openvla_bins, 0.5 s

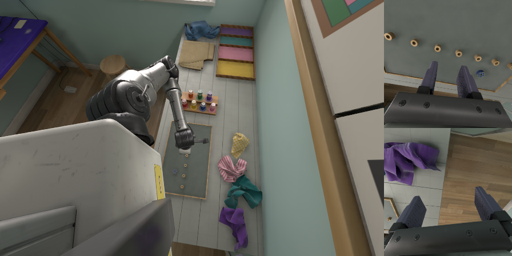R 194 562 496, 0 36 93, 20 91 -36, 94. L -32 108 718, 0 36 93, -6 93 -36, 39. Head 79 69. Camera 814, 0 -36 -93

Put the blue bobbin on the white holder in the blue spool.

128 128 128 128 128 128 255 84 210 123 128 128 128 106 128 128
